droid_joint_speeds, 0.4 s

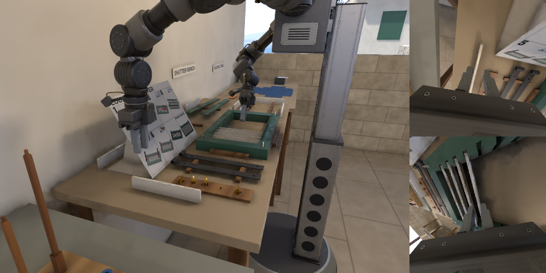R joints 48 21 -104 118 -35 -42 -27, 256 33 88, -1 57 -82, 1 -82 -57, 15. L joints 89 69 -122 80 -58 5 -77, 429 611 153, 0 0 -100, 1 -100 0, 27. Torso joints 944. Base. Camera 16 1167 446, 33 -87 -37, -93 -36 0

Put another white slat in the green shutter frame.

[0.00, 0.00, 0.00, 0.00, 0.00, 0.00, 0.00, 0.87, -0.13, -0.02, 0.00, -0.03, 0.13, -0.01, 0.01, 0.76, 0.000, 0.000, 0.000, 0.000]
